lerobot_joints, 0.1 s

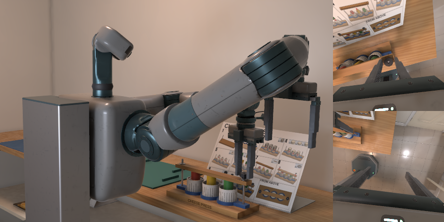R joints 17 119 4 120 -55 94 -152, 352 -482 330, 0 0 -100, 0 -100 0, 128. L joints 93 -11 -82 80 -88 97 -97, 511 -213 147, 0 0 -100, -14 -99 0, 44. Torso joints 703. Base. Camera -814 -1181 592, 69 71 -14, 72 -70 1
{"right_j1.pos": 16.8, "right_j2.pos": 118.8, "right_j3.pos": 4.5, "right_j4.pos": 120.0, "right_j5.pos": -54.7, "right_j6.pos": 94.3, "right_j7.pos": -151.8, "right_grip.pos": 100, "left_j1.pos": 93.0, "left_j2.pos": -11.2, "left_j3.pos": -82.4, "left_j4.pos": 79.9, "left_j5.pos": -88.4, "left_j6.pos": 97.2, "left_j7.pos": -96.8, "left_grip.pos": 35, "t1.pos": 702.5, "forward.pos": 0.0, "left.pos": 0.0, "turn_left.pos": 0.0}

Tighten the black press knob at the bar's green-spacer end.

{"right_j1.pos": 16.9, "right_j2.pos": 118.6, "right_j3.pos": 4.2, "right_j4.pos": 120.3, "right_j5.pos": -55.0, "right_j6.pos": 94.1, "right_j7.pos": -151.7, "right_grip.pos": 100, "left_j1.pos": 92.5, "left_j2.pos": -11.3, "left_j3.pos": -82.3, "left_j4.pos": 79.8, "left_j5.pos": -88.9, "left_j6.pos": 97.4, "left_j7.pos": -59.8, "left_grip.pos": 35, "t1.pos": 705.1, "forward.pos": -0.1, "left.pos": -0.1, "turn_left.pos": 0.0}
